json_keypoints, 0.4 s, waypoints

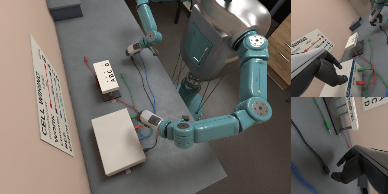R 475 -179 930, -1 -51 -86, 100 -3 0, 13, tips 15 27 124, 15 66 126, 6 44 74. L 603 321 1041, 20 -28 -94, -54 77 -34, 13, tips 15 -27 125, 15 -66 125, 7 -44 74. Base. Camera 726 552 1711, -24 -44 -87, -92 38 6
{"right": {"points": [476.3, -118.4, 1033.3, 458.2, -178.6, 929.8, 490.9, -179.5, 929.8], "thumb": [15.0, 27.3, 124.4], "index": [15.0, 66.2, 125.6], "middle": [6.3, 43.8, 74.3]}, "left": {"points": [579.1, 354.1, 1154.0, 594.0, 333.6, 1035.5, 611.8, 308.2, 1046.8], "thumb": [14.9, -27.1, 124.7], "index": [15.4, -66.3, 125.1], "middle": [6.6, -43.8, 74.2]}, "base": [0.0, 0.0, 0.000]}

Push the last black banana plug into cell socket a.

{"right": {"points": [476.1, -117.9, 1028.0, 458.0, -178.1, 924.4, 491.0, -178.9, 924.4], "thumb": [14.8, 27.3, 124.6], "index": [14.8, 66.7, 125.7], "middle": [6.2, 43.4, 74.0]}, "left": {"points": [579.0, 354.4, 1154.2, 594.0, 333.9, 1035.8, 611.6, 308.7, 1047.0], "thumb": [14.7, -27.2, 124.7], "index": [15.3, -66.1, 125.0], "middle": [6.5, -43.8, 74.4]}}
